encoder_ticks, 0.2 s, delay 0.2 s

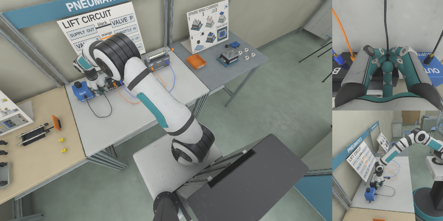R joints -21 47 79 -4 46 -12, 689 225 60, 14 0 -99, 81 58 11, 17, tips 0 -18 146, 18 -6 146, 8 6 145, 12 -17 93, -9 -6 145. Torso joints 664. Base. Camera -2 154 772, 41 -26 -87, -53 -85 0
1814,2587,2952,2006,2568,1906,17,0,-18,146,18,-6,146,8,6,145,12,-17,93,-9,-6,145,664,0,0,2048

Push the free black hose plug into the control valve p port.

1817,2598,2930,2007,2577,1902,2,0,-11,141,15,-5,145,-3,-2,137,12,-17,93,2,2,137,664,0,0,2048
